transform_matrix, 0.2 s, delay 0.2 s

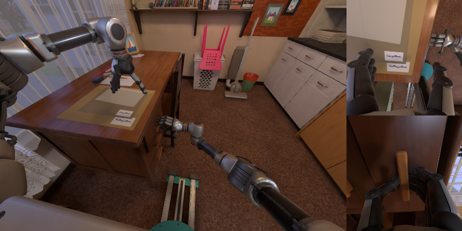R 612 194 67, -1 100 -1, 0 1 100, 14, tips 0 -17 144, 23 15 146, 0 15 146, -23 15 146. L 587 318 316, 0 0 -100, 0 -100 0, 126, tips 0 76 145, 23 -74 147, 0 -74 147, -23 -74 147. Base. Camera 132 16 612, 72 13 -68, 18 -98 0
right matrix: -1.000 0.003 -0.006 0.612 -0.006 0.005 1.000 0.194 0.003 1.000 -0.005 0.067; gripper: 0.014; thumb: 0.000 -0.017 0.144; index: 0.023 0.015 0.146; middle: 0.000 0.015 0.146; ring: -0.023 0.015 0.146
left matrix: 1.000 0.000 0.000 0.587 0.000 -1.000 -0.001 0.318 0.000 0.001 -1.000 0.316; gripper: 0.126; thumb: 0.000 0.076 0.145; index: 0.023 -0.074 0.147; middle: 0.000 -0.074 0.147; ring: -0.023 -0.074 0.147
base: 0.000 0.000 0.000

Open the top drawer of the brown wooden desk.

right matrix: -1.000 0.003 -0.008 0.613 -0.008 0.006 1.000 0.112 0.003 1.000 -0.006 0.067; gripper: 0.000; thumb: 0.000 0.010 0.130; index: 0.023 -0.001 0.140; middle: 0.000 -0.001 0.140; ring: -0.023 -0.001 0.140
left matrix: 1.000 0.000 0.000 0.587 0.000 -1.000 0.000 0.317 0.000 0.000 -1.000 0.316
